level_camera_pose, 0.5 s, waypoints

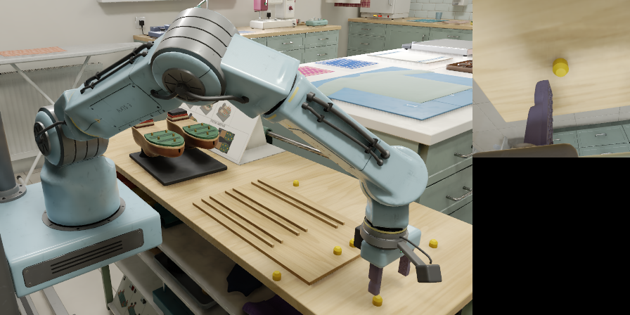R 224 456 577, 0 100 0, 80 0 60, 72. Base. Camera 1258, 0 37 93, 100 1 0
R556614394500600500580500560072 B500500500

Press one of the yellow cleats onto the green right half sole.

R556617394500600500580500560032
